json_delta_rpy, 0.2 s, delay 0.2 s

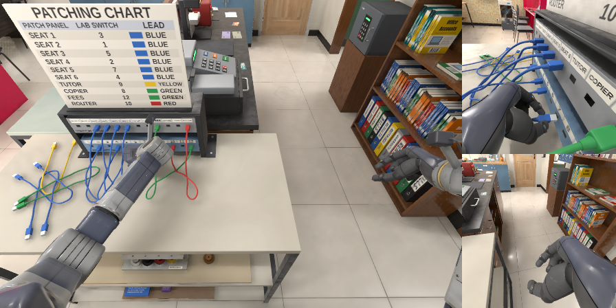R 459 -372 1058, 28 45 -85, 85 -53 0, 15, tips 15 25 124, 15 68 125, 6 43 74, -10 40 66, -22 39 59. L 681 322 896, 65 2 -76, 5 -100 2, 1, tips 16 -35 124, 19 -58 126, 7 -45 62, -10 -43 56, -22 -42 51. Base. Head 0 47. Camera 114 -1 1494, 68 0 -73, 0 -100 0

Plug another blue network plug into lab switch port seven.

{"left": {"grip": 0.00}}
